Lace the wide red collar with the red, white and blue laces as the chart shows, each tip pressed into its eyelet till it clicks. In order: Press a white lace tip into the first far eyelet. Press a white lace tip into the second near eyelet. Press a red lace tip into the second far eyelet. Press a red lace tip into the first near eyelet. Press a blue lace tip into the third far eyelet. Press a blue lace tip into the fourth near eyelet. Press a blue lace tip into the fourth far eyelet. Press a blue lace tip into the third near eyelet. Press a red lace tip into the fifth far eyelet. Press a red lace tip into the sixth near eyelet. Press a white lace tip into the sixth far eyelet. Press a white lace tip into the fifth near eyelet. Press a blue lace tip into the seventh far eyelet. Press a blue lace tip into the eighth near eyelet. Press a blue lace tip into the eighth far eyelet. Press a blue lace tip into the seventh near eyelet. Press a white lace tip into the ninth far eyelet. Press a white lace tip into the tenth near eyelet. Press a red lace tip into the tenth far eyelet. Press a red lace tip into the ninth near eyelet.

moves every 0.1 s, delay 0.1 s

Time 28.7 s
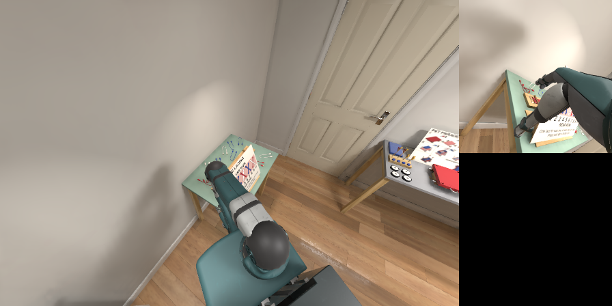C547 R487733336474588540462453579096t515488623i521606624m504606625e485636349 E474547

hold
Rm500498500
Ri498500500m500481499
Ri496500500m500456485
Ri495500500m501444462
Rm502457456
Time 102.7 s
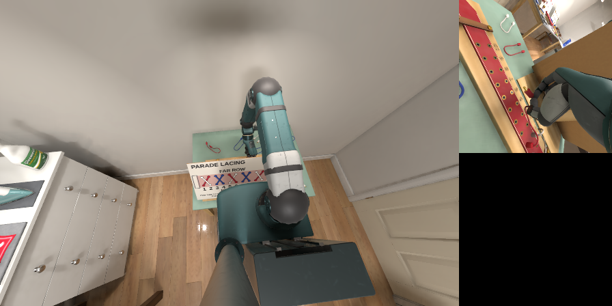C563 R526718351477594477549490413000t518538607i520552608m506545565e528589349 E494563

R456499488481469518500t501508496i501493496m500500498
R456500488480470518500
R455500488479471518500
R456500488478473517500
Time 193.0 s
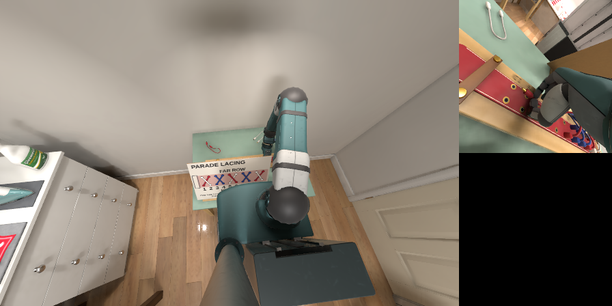C563 R556736351490599500496500400000t518536606i519553607m506544574e554600351 E494563

Rt500504500i500496500
Rt500505500i500495499
R501502501t500501499i500499499
Rt500505497i501496497m500500498
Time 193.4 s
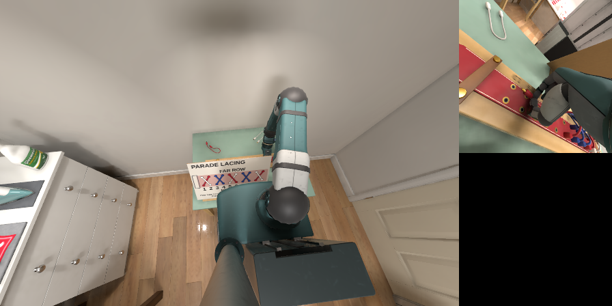C563 R556736351490600500496500400000t518538607i519552608m506544574e554600351 E494563

Rt501507496i502493496m500500497
Rt501508496i502492496m500500497
Rm500500497
Rm500500497
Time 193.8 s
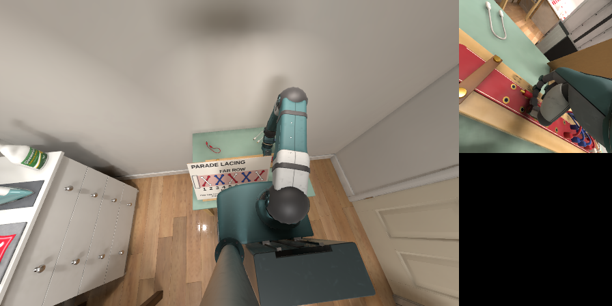C563 R556736351490600500496500400000t520538606i524551607m506544571e554600351 E494563

R500500500i496495497m500500497
R501497500m500500497
R501492500t499507496i497495497m500500497
R500486500t500504497i500496498m500500497
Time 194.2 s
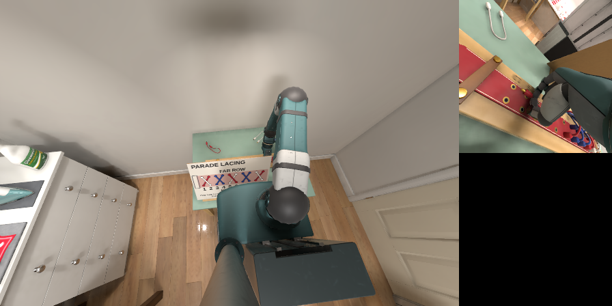C563 R557736351490599500496500400000t518538607i519551607m506544567e554600351 E494563

R500482500t500504498i501497499m500500497
R500481500m500501498
R500487500
hold
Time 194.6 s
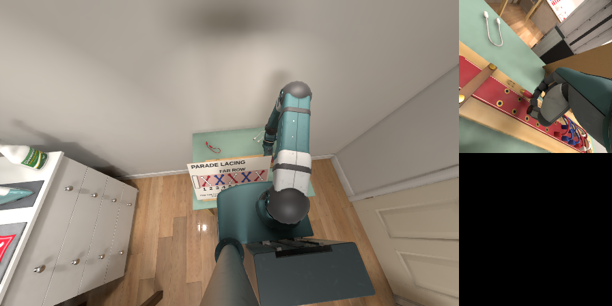C563 R557728351490599501496500400000t518537607i520551608m506544564e554593350 E494563

Ri500496498
hold
Rt500505497
hold
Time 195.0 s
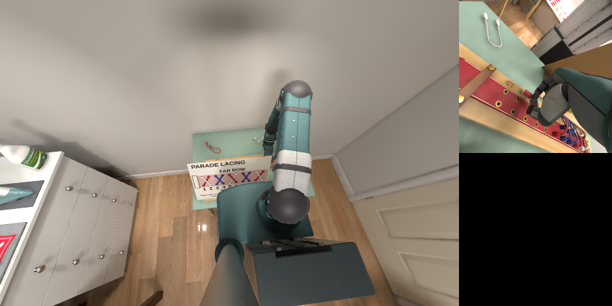C563 R556728351490599500496500400000t518537607i519551608m506545564e554592349 E494563

Rm500500499
hold
R498493500499498501500t500506497
R493481501498495503500
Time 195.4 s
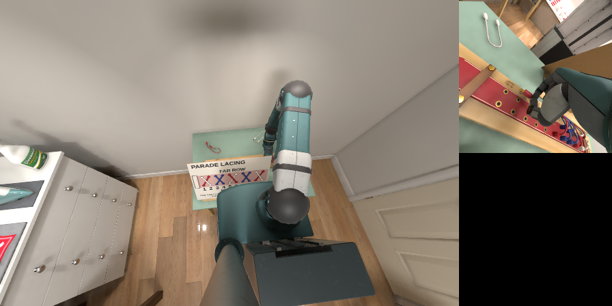C563 R556728351490599500496500400000t518537607i519551608m507545563e554592349 E494563

R487466502496489506500i501495498
R480453502494483511500i501495497
R471450499492477514500t500507496i501494497
R460456496490473515500t500508496i501494496
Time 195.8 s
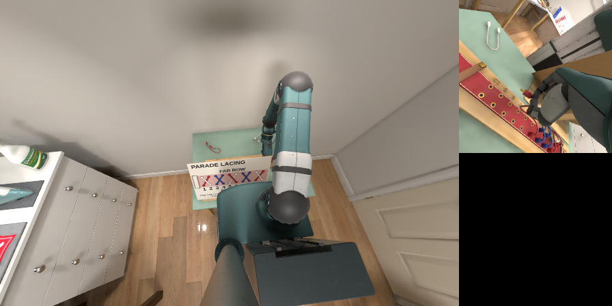C563 R549712351479597491515494401000t518538607i519551608m507545563e549583347 E494563

R452463493489471515500t501509495i502493496
R448467492488470515500
R451481488487470516500
R458503483487472516500
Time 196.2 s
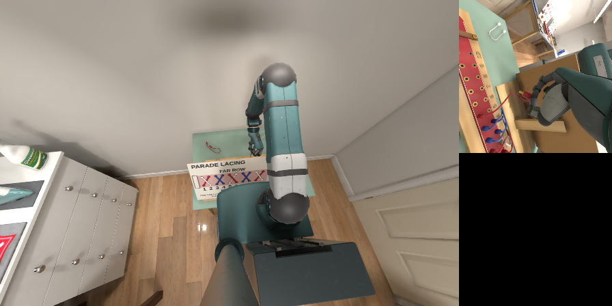C563 R529696347469588465556488418000t519538607i522551608m507545563e533575344 E494563

R468526478486476516500
R478545475485480516500t499507496i498494496
R499550480485488516500t499508496
R527544490486501517500t499508495
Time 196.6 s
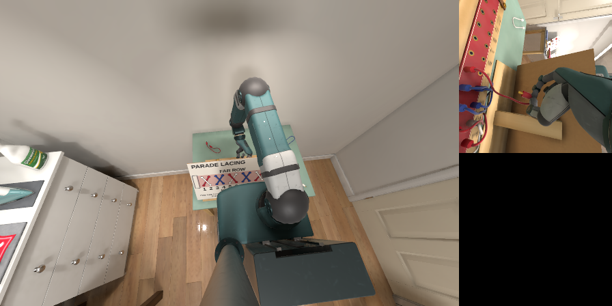C563 R516708337467570437582489444000t519538607i522551608m507545563e519588347 E494563

R543534505487509517500i500493495
R543525519489510517500
R530520524492507513500
R515517520496504508500
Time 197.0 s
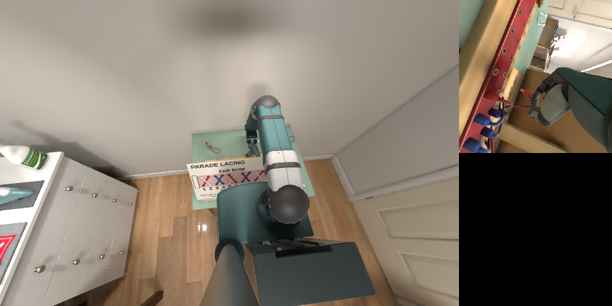C563 R530721340445547431578498437000t518538606i519551608m507545563e534611353 E494563

R505512513i502492495
R501506506
hold
hold
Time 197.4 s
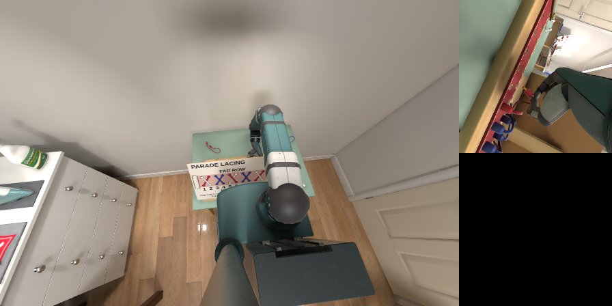C563 R533725345442543431576500436000t518538606i519552608m507545563e540622353 E494563

hold
R500500500
R498502498500499500500
R496504496
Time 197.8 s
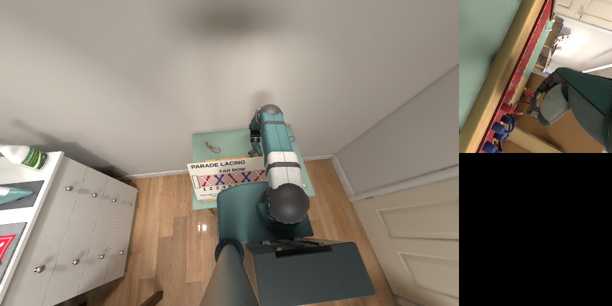C563 R533725345442543431576500436000t518538606i519552608m507545563e540622353 E494563

R496506496500499500500
R498506498
R500505500
R500504500
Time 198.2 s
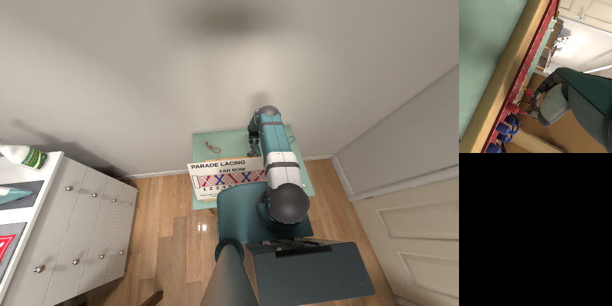C563 R531727343443543430577500437000t518538606i519552608m507545563e538623352 E494563

R500504500
R500503500
R500502500
R500502500t500506497i501494497
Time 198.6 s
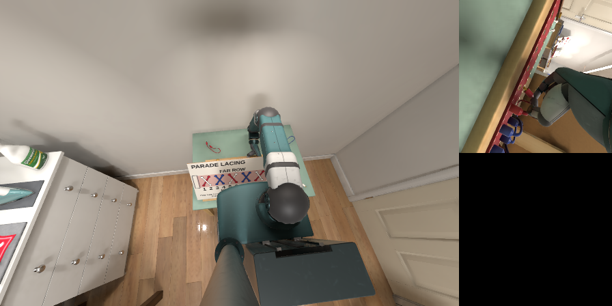C563 R532728343443543430577500437000t518538606i519552608m507545563e539625352 E494563

Ri501495497
Ri501494496
R502501502t500507497i501493496
R504501504500501500500t500508496
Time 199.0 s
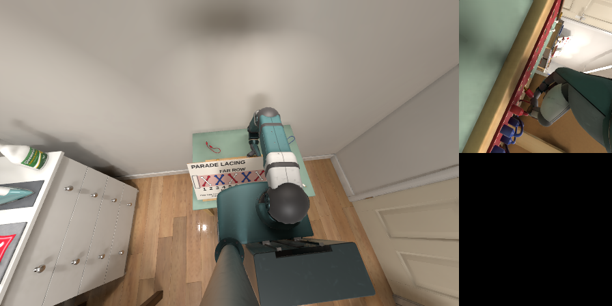C563 R531729343443543430577500437000t518538607i519552608m507545563e539625352 E494563

R504501504500501500500i502492495
R504502504500501500500t501508495
R505502505500501500500
R505502505500502500500
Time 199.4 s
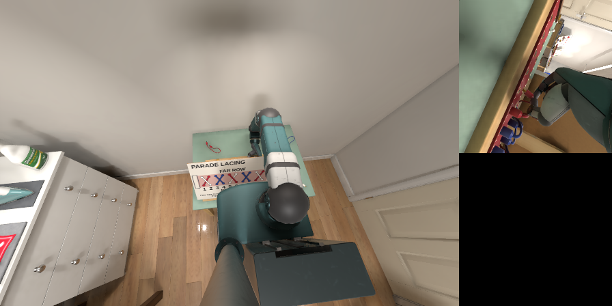C563 R533729345442543431576500435000t518538607i520552609m507545563e540626352 E494563

R505503505
R504503504
hold
R501501500
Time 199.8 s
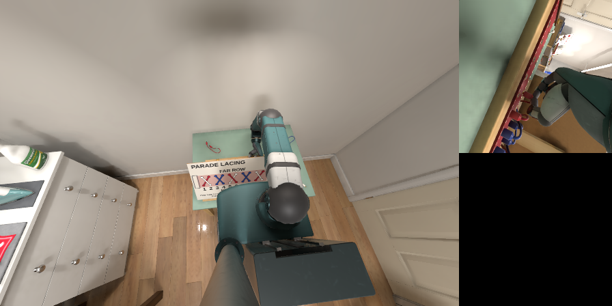C563 R534729347440544433575500434000t518538606i520552608m507545563e541627352 E494563

R500501499
R499502499
R500504500
R501505499
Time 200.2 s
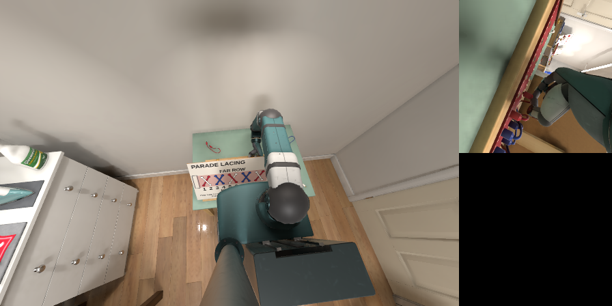C563 R534729347441544432575500434000t518538606i520552608m507545563e541627352 E494563

R500504499
R499504499
hold
hold
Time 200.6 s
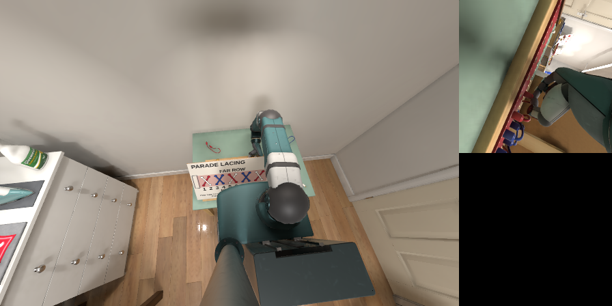C563 R534730347441544432575500434000t518538606i520552608m507545563e541628352 E494563

hold
R500502500t500504498i500496497m500500502
R500500500t500497500i499504499m500499507
R500499500t500493501i499510500m500500508
R501494501t500492501i499511500m500499508
R503488503499501501500t500493501i499509501m500500505
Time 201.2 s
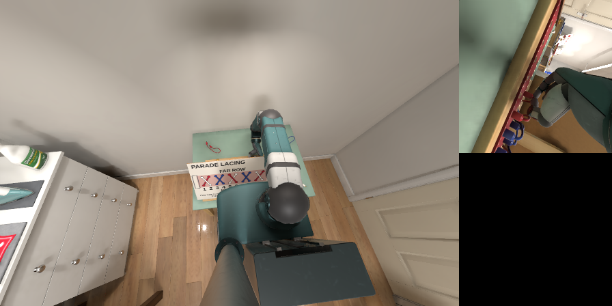C563 R534729346441544433575500434000t518536606i519556607m507544569e541628352 E494563

R505480505t500497500i499504500m500500503
R509477503500503499500i499500500
R525485494503511492500
R542497483506520486500i500499500
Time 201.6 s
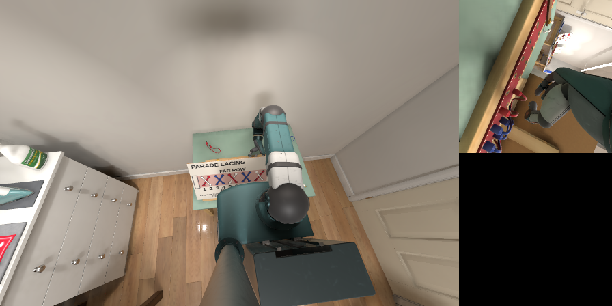C563 R536722348439543434573500432009t518530607i518564608m507544574e544621353 E494563

R551503477507526481500
R551504476506528478500
R548505476504529477500
R546505477503530477500
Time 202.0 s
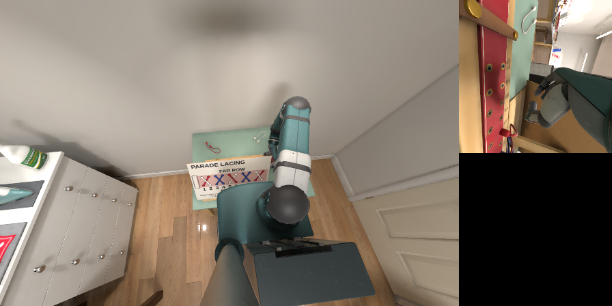C563 R556723341434564461545492411009t518530606i518563608m507544574e564608349 E494563

R547505478502530477500
R547505479501531477500
R546505479500531478500
R545505480499531479500
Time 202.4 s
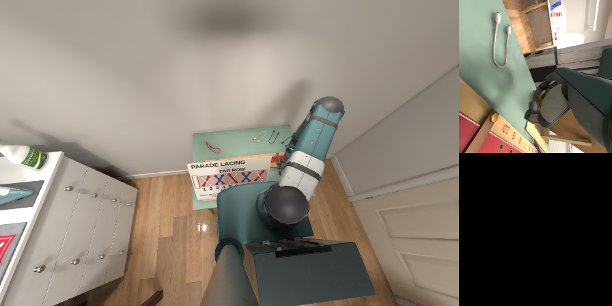C563 R577726332448585491498488401009t518530606i518563608m507544574e584600339 E494563

R546506480497531480500
R546506481497531480500
R543509482497529482500
R537512484497525485500
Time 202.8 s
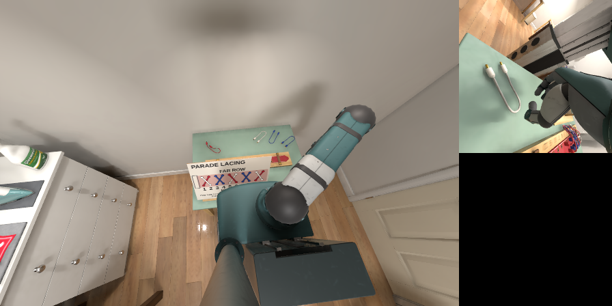C563 R596728324471596505456491410009t518530606i518563608m507544574e600596326 E494563

R527514489497518490500
R517513494498510494500
R508508499500504497500
R502503500500501499500
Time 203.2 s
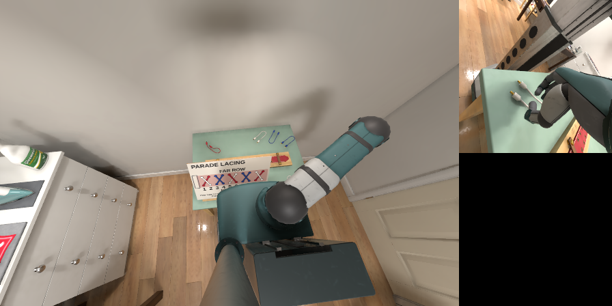C563 R611734318492599507428499430009t518530606i518563608m507544574e607600318 E494563

hold
hold
R501506500t500505500i501495500
R502512499500501500500
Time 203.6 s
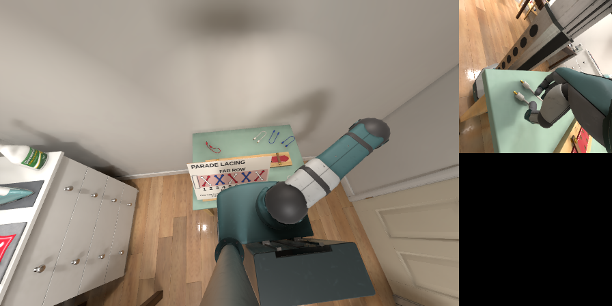C563 R612735318493599507428500431009t518530606i518563608m507544574e608600317 E494563

R502516499i501495500
R502516500i500495500
R500511500t500501500i500495500
R500506500t500502500i500495500
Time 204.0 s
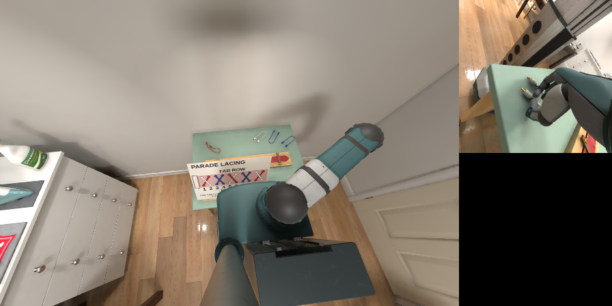C563 R613742318493599507427499432000t518535607i519557608m507544574e609606317 E494563

Rt500502500i501495500
Rt500503500i501495500
Rt500504500
Rt500505499i501496499
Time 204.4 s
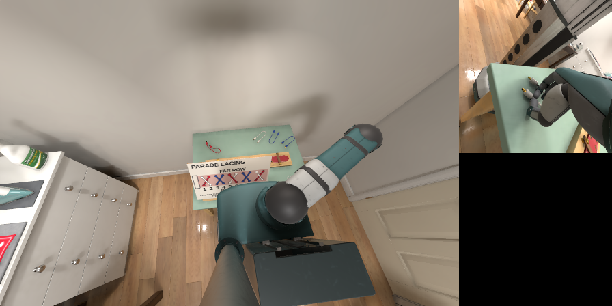C563 R613742318493599507427499432000t518536607i519553608m507544574e609607317 E494563

Rt500505499i501495499
Rt500502498i500497499
Rt500505497i500495497m500500498
Rt501508495i501492495m500500497
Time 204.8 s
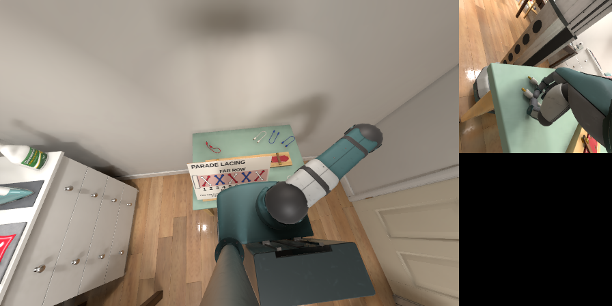C563 R613742318493599507427499432000t518538607i520552608m507544574e609607317 E494563

hold
Rm500500497
R500500500m500500497
R501497499m500500497
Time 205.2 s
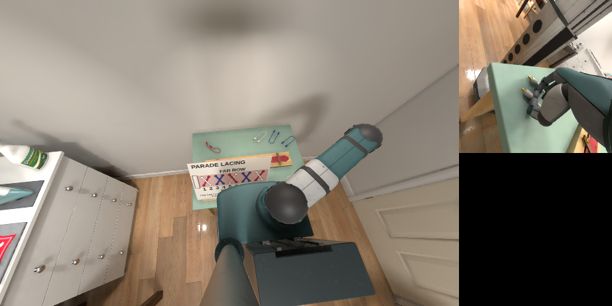C563 R613742318493599507427500432000t518538606i520551607m507544570e609607317 E494563

R501492499t500507497i500494497m500500497
R500486500t500504498i500496498m500500497
R499482500i500497498m500500497
R500481500
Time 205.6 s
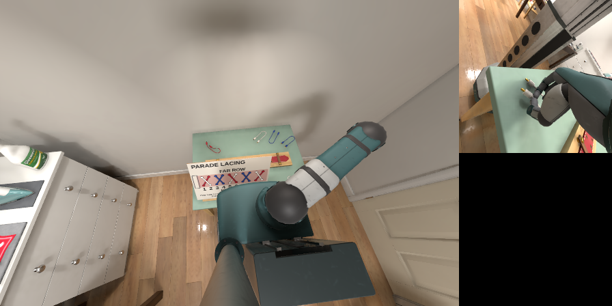C563 R613738318493599507427500432000t518538607i520551608m507544566e609604317 E494563

R500487500i500497498
hold
R500500500
hold
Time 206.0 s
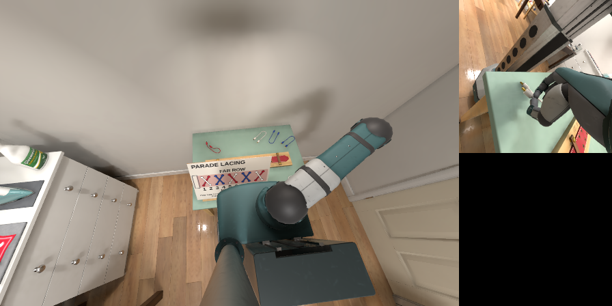C563 R613734317493599507427500432000t518538607i519552608m507544565e608599317 E494563

Ri501496498
hold
R500492498m500501499
R501477495500501500500
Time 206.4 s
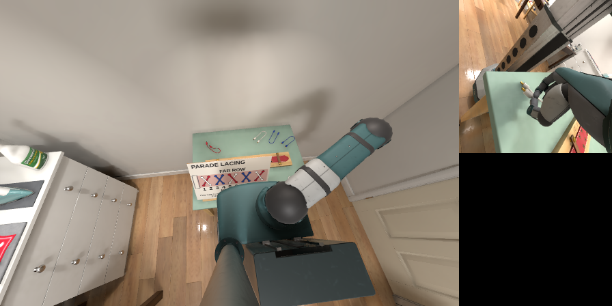C563 R613734317493599507427500432000t518538607i520552608m507544565e608599317 E494563

R500462489500502501500i500495498m500501498
R497450481501501504500t500506497
R495444477502499507500i501495497
R496442478503499508500t500507496i501494496
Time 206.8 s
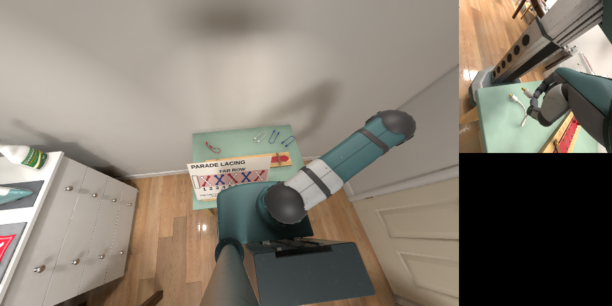C563 R612716312490599509426498433000t518538607i519551608m507545563e607586312 E494563

R497441485502498508500t500508496
R499439493502496508500i501493496
R499444501503493508500t501508496
R496454507503491509500
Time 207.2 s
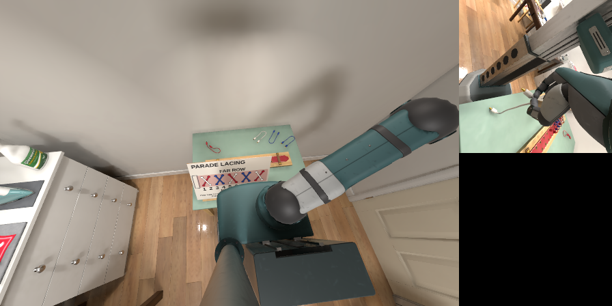C563 R611691306479597513429494429000t518538607i519551608m507545563e602566302 E494563

R493467514503489509500
R489479522503486508500
R484489530503482508500
R479496538503479509500t500507496i501494496
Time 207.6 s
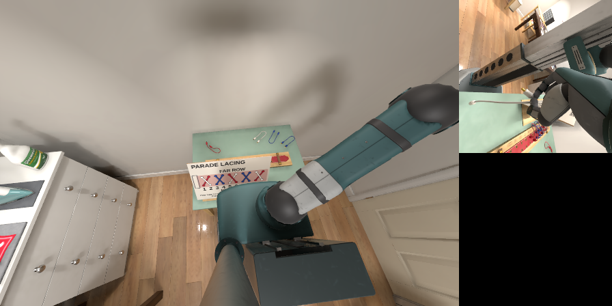C563 R607678313466593512444490418000t518538607i519551608m507545563e595559303 E494563

R475499545502477509500t500506497i501495497
R472500550502475509500t500505497
R470500553502475509500t500506497
R470501552502476509500t500507496i501494496
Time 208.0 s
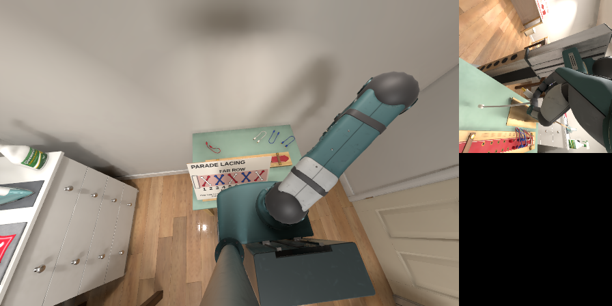C563 R595677332452588500477488403000t518538607i519551608m507545563e588563318 E494563

R472501548501478510500t500508496i501493496
R476500542501481510500
R482500534501485509500
R487500525500488509500
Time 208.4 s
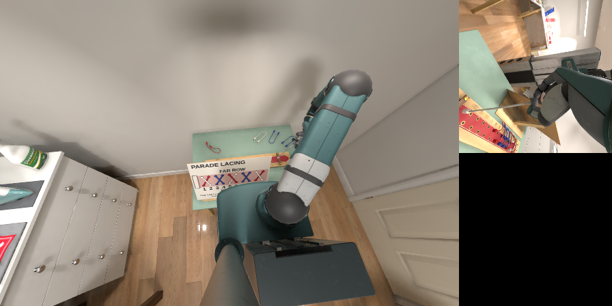C563 R582677352443581484509488401000t518538607i519551608m507545563e577572332 E494563

R492505516500491510500
R497513509500493510500
R489522502500492510500t500506497i501495497
R472530498499488510500t500504498i501497498
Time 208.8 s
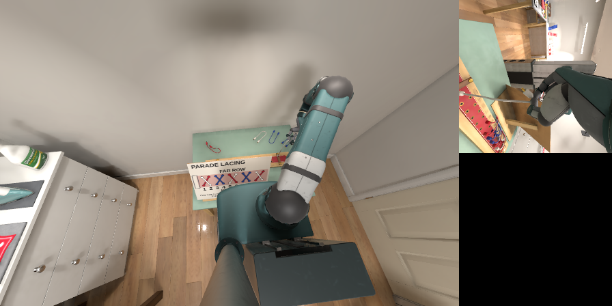C563 R578680358435572476524489404000t518538607i519551608m507545563e574581339 E494563

R456533496499485509500m500500501
R448530495499482509500
R448528494499482509500i500495498
R451531494498482509500t500505497i500495497
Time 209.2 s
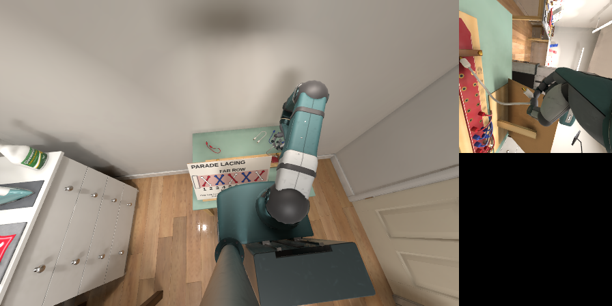C563 R559693355433562459547492412000t518538607i520552608m507545564e565590346 E494563

R454537494497482510500t500506497i501494497
R457541495497483510500t500507496i501494496m500500499
R462544495497485509500t500508496i501493496
R467546494497486509500
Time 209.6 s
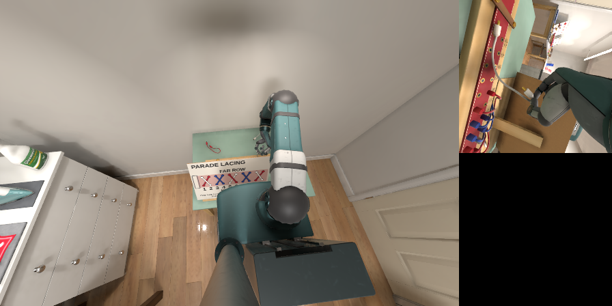C563 R540708352438550439569497428000t518538607i519551608m507545563e548604352 E494563

R476543495497490507500
R488533497499495504500
R497520499
R501509500501500500500
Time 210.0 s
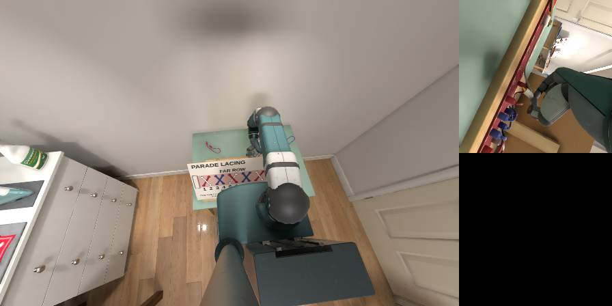C563 R531724350443543429578500437000t518538607i519551608m507545563e538624352 E494563

hold
hold
R501499500
hold
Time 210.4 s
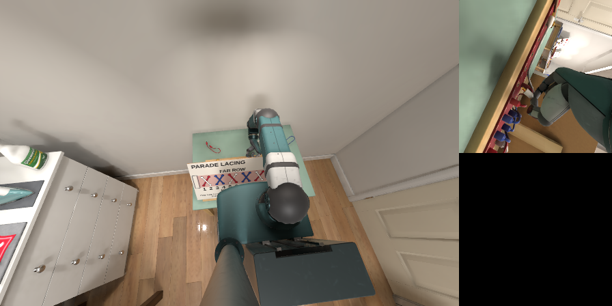C563 R531725350443543430578501437000t518538607i519551608m507545563e538627352 E494563

R501501500
R502503499500501500500
R502504499
R501505500
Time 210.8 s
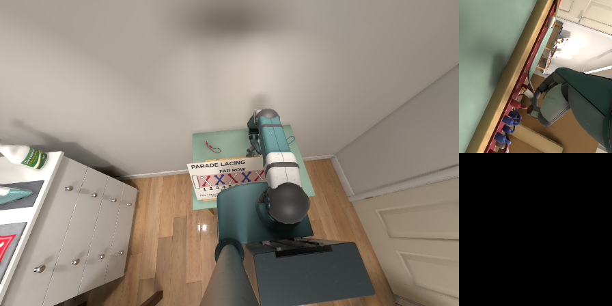C563 R532726350443543430577501437000t518538607i519551608m507545563e539627352 E494563

R500505500
R499504500
R500503500
R500502500
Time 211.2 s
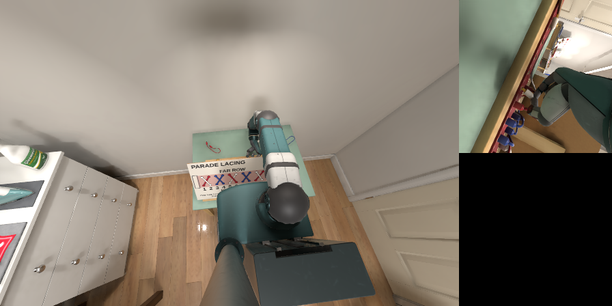C563 R531728350443543430577501437000t518538607i519551608m507545563e539629352 E494563

Rt500507496
R500501500t500504498i501496498
R501501501t500505497i501495497
R503501503500501500500t500506497i501494497
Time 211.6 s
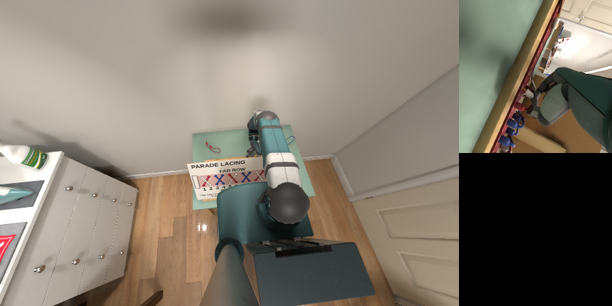C563 R532728350443543430577501437000t518538607i519551608m507545563e539630352 E494563

R504501505t500507496
R504501505500501500500i502493496
R504502505500501500500t501508495
R504502505500501500500i501492495
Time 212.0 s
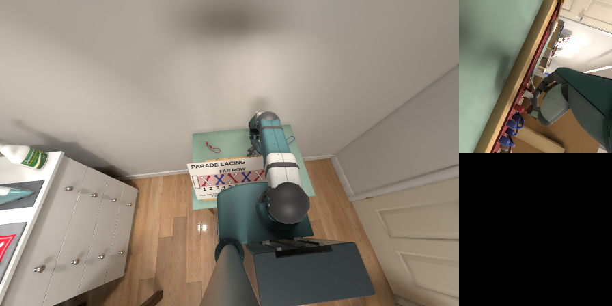C563 R533728352442543431577501436000t518538607i520552608m507545563e540631351 E494563

R503502503i497494496
Rt501507497
R500502500
hold
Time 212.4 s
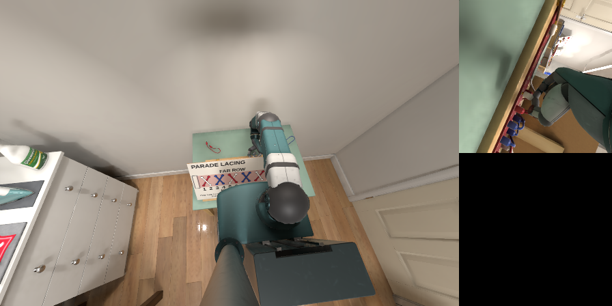C563 R534728353441543432576501435000t517539606i519550607m507545563e541632351 E494563

R500503499
R501505499
R500505499
R500505499
